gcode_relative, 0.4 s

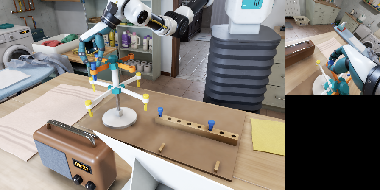R 601 -578 298, 20 1 -98, 24 -97 4, 14, tips 15 31 125, 24 60 126, 6 62 125, -10 43 56, -22 42 51. Base. Camera 1229 -238 553, -84 -23 -49, -24 97 -4

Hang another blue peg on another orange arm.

G91 G1 X1.3 Y-0.4 Z-8.0 A0.0 B0.4 C0.0 S0.0
